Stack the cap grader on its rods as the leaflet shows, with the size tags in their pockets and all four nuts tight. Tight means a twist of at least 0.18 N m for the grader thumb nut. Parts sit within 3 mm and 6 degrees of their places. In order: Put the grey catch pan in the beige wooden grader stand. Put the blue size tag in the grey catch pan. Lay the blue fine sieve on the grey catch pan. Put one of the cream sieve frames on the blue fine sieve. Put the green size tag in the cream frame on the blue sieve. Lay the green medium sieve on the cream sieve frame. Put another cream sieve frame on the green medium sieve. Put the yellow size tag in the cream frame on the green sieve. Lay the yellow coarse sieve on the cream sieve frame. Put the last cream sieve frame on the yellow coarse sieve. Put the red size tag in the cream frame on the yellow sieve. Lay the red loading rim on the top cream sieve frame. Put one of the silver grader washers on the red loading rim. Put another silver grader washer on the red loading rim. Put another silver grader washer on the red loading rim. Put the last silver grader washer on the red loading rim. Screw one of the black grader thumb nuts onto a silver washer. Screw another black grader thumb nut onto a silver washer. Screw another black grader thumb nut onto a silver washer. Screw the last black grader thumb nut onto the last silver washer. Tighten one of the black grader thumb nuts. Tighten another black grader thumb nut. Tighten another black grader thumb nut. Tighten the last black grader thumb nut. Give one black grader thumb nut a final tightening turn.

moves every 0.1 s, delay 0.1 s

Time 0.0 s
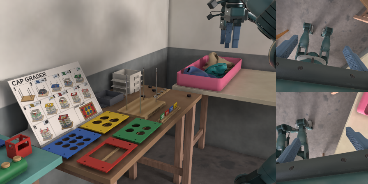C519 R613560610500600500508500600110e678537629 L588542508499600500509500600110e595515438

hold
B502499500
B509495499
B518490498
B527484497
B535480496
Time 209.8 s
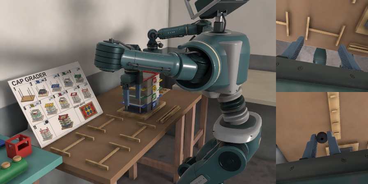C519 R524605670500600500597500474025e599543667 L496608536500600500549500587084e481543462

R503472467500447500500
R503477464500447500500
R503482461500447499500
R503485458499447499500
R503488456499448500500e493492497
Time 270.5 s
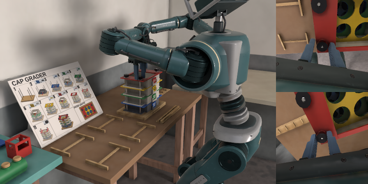C519 R509595631499600501431500428025e579533659 L504595582499600500564501577034e479540511

R501500499500558500500 L500499500501442500500
R501500499500558500500 L500500500500442500500
R501500499500558500500e500490495 L500500500500442499500
R501500499499558500500 L501500500500442500500e504488499
R500500499499558500500 L500500500500442500500
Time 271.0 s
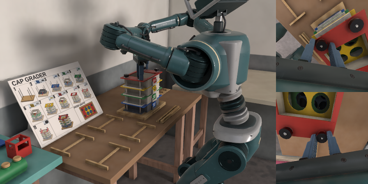C519 R510595632500600501403500524025e580529657 L504595581500600499466500594034e480535511

R500500499500554500514 L501499500500442500500
R500500499500535500509 L500500500500442500500e505487499
R500500500500510500500 L500500500500443500500
R500500500500479500500 L500500500500443500500
R500500500500455500500 L500500500500442500500
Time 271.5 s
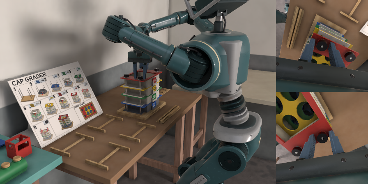C519 R510595632500600501426500567034e580526656 L505595580501600499400501507034e483527511

R500500500500444500500 L500500500500442500500e508484500
R500500500500442500500 L500499500500442500500
R500500500500442500500e500507503 L500500500500442500500
R500500500500442500500 L500501500500442500500
R500500501500442500500 L500500500500443501500
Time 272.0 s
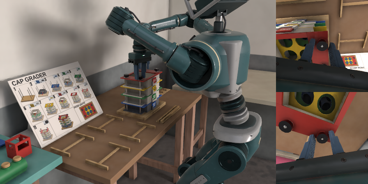C519 R510595631500600501402500481034e580530658 L505595581501600500436501423034e487521511

R500500501500442500500 L500499500500443500500
R500500500500443500500e500506502 L500500500500442500500e514482503
R500500500500443500500 L500500500500442500500
R500500500500442500500 L500500500500442500500
R500501500500442500500 L500500500500446500483
